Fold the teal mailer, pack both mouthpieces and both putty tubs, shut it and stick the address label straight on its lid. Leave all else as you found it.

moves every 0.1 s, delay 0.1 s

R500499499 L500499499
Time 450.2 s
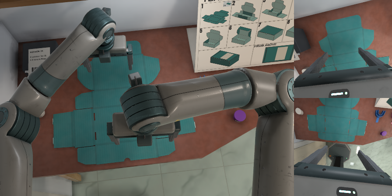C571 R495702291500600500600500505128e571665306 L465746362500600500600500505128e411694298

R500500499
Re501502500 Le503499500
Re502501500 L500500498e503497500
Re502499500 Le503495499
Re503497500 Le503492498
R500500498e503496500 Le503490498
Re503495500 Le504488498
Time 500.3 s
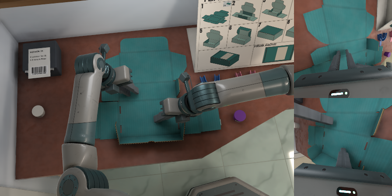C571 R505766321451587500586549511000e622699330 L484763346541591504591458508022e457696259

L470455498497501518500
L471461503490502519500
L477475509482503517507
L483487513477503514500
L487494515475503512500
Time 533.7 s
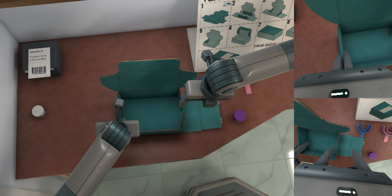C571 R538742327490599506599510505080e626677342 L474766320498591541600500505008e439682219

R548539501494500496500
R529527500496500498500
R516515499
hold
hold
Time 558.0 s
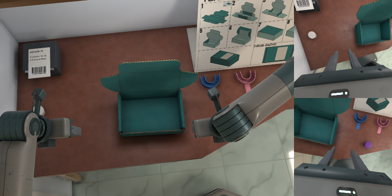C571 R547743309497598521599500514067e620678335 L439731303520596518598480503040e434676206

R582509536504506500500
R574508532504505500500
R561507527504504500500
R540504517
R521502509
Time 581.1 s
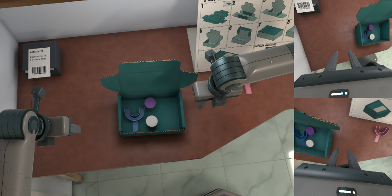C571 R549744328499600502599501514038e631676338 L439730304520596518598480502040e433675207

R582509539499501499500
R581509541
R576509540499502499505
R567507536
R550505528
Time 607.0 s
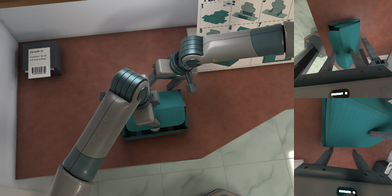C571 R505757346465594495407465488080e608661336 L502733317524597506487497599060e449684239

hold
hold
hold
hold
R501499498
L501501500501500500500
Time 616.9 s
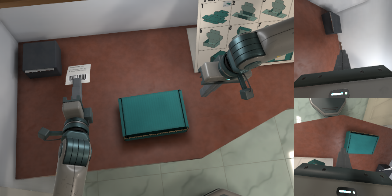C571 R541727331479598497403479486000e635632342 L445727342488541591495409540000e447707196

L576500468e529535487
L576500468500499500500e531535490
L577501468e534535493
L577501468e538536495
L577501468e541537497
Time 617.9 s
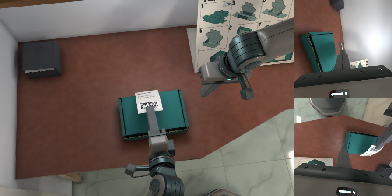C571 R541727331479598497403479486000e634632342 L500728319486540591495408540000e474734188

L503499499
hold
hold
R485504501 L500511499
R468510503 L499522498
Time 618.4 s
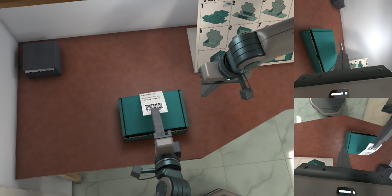C571 R541728331479598497403479486000e634632342 L503728318486540590494409540000e475735189

R448517506 L499531495
R435521507e434522489 L500532491
R428523507500500500500e429527484 L501528489e506502478
R426525506 L502525488e505501480
R428530502 L502522490
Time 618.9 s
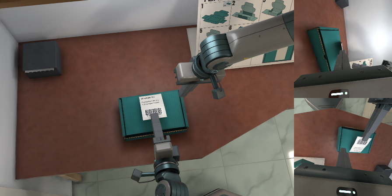C571 R522734333480598497403480486000e616639339 L502739316486541590494409540000e478738182

R434535498 L502521492
R452533496 L502515495
R472527497
R489518499
R498512499
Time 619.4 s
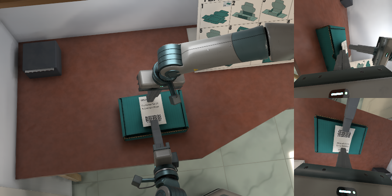C571 R498746333480598496403480486000e593652330 L502746314486540590494409540000e481738176

R501508500
R501507499
R501505499
hold
hold
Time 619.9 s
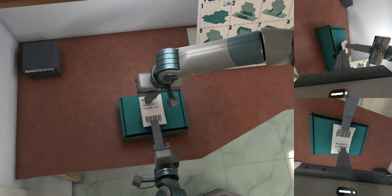C571 R498750333479598497403479486000e592655329 L503746314486540590494408540000e481738176

L501499499500500500514
L501499499500500500509
hold
hold
hold
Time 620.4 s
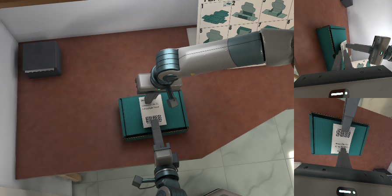C571 R498750333479598497403479486000e591655329 L503746313486540590494408540008e481738176

hold
L501499499
L502499494
L503499488
L504498482
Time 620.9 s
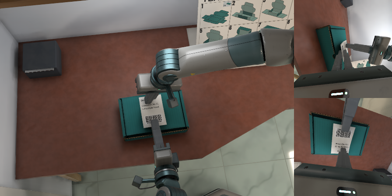C571 R498750333479598497403479486000e591655329 L503746313486540590494408540008e481738176

R501502499 L503497477
R501496498 L499490470e490489475
R502490494 L491482465500500500504
R503490484 L472475468
R505494475 L455472473500500500511
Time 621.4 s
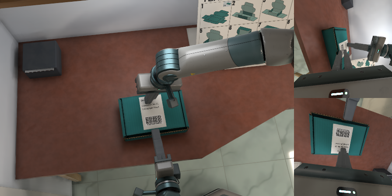C571 R498750333479598497403479486000e592654329 L503744304486540590494409540012e479735167

R505504477 L446472481e447451477
R504511485 L448476486500500500507
R502511494 L464483493
R502505498 L481490497
R502496497
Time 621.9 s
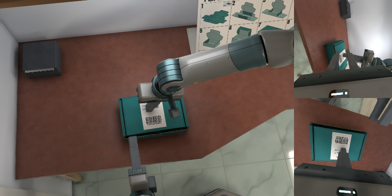C571 R498750326479598497403479486000e592653330 L484735296487541590494409540030e461718157

R503490494
R504490484
R504494477
R504504477
R503511485
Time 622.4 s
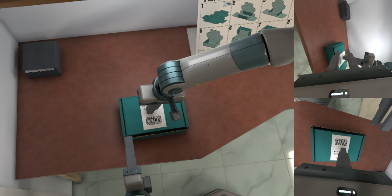C571 R499748323479598497403479486000e593651330 L483734296487541590494409540030e460717156

R502511494
R502506498
R502496497
R502489494
R504490484
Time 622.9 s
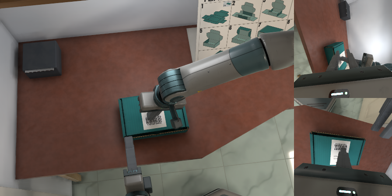C571 R500750319479598497403479486000e592652330 L483734295486541590494409540030e460717157

R504494476e495492498
R505505477e494499497
R503512485
R502512494 L501499499
hold
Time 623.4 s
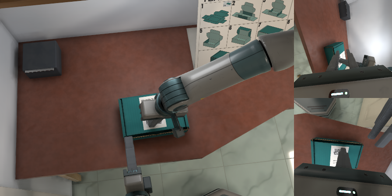C571 R500750312479598498403479486000e591650329 L483734295486540590494409540030e460717156

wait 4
L501500500
hold
L500500500
hold
hold
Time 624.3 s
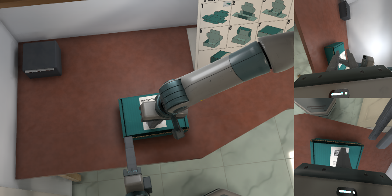C571 R500750312479598498403479486000e591650329 L483734295486540590494409540030e460717156

hold
R501496499
R504486499
R514467498
R527449498500500500514
R543440496500500500511
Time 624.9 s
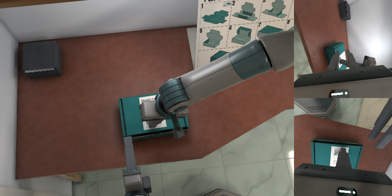C571 R501748312479598497403479486000e592648330 L482734296486541590494409540030e460717156

R553441495500500500530
R555448496e549457515
R549457496
R534471497
hold
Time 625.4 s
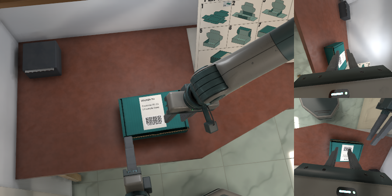C571 R519726311479598498403478486040e609630336 L483734295487540590494409540030e460717156

hold
hold
hold
hold
hold
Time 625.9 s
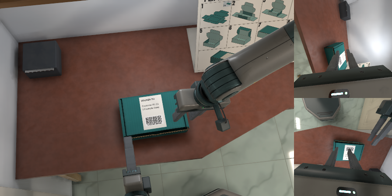C571 R523723311479598497403479486040e613627337 L482734295486541590494409540030e460716156

hold
hold
hold
hold
hold
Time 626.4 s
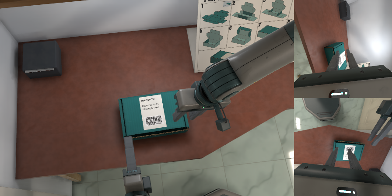C571 R523723311479598497403479486040e613627337 L482734296486541590494409540030e460717156

hold
hold
hold
hold
hold
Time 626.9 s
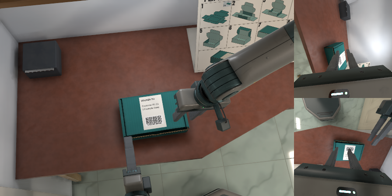C571 R523723311479598497403479486040e613627337 L482734296486541590494409540030e460717156

done
